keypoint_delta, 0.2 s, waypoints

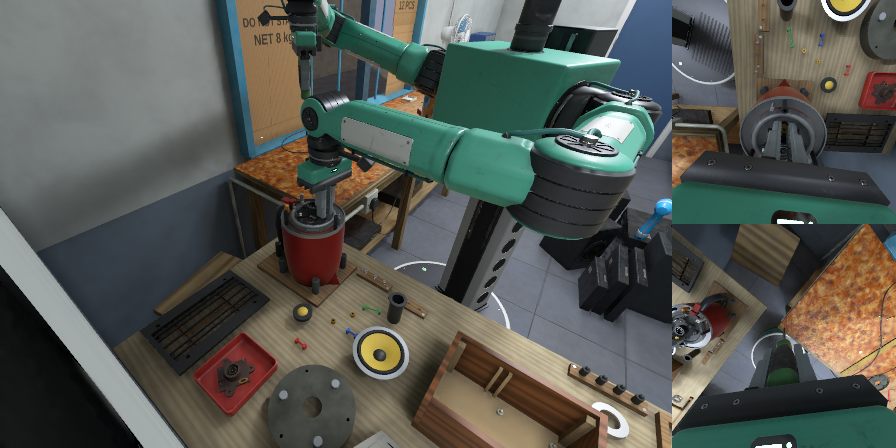R -78 201 876, 0 100 0, -22 0 97, 29. L -11 384 549, 0 100 0, -70 0 -71, 9. Base. Camera 602, 2 61 79, 100 -4 0

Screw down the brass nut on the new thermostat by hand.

R500500500494499528507499472 L500500500503500514499500486 B500500500
